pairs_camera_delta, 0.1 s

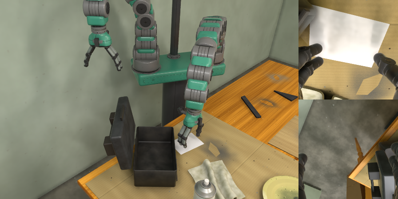R -198 -147 1144, 0 83 56, 98 10 -15, 126, tips 0 -75 146, 12 74 147, -12 74 147. L 183 173 1185, -1 83 55, 75 -36 55, 80, tips 0 49 146, 12 -48 147, -12 -48 147. Camera 841, 0 -83 -56

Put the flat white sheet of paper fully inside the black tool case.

R: position x=+0 y=+0 z=+0 | L: position x=+0 y=+3 z=+2 grip=+1 thumb thumb_x=+0 thumb_y=+0 thumb_z=+0 index index_x=+0 index_y=+0 index_z=+0 middle middle_x=+0 middle_y=+0 middle_z=+0
